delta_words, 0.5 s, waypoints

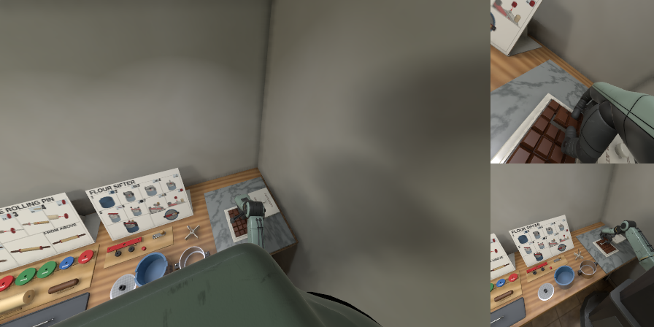R -25 869 427, -2 100 -2, -34 1 94, 10, tips 22 35 129, 24 74 131, 8 55 76, -13 52 67. Base. Head 67 47. Camera 916, 0 74 68, 100 0 0

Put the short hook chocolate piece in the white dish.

R down 4 tipaway 0 close 10t500506497i501493497m500500500r500500500 B500500500 E500500
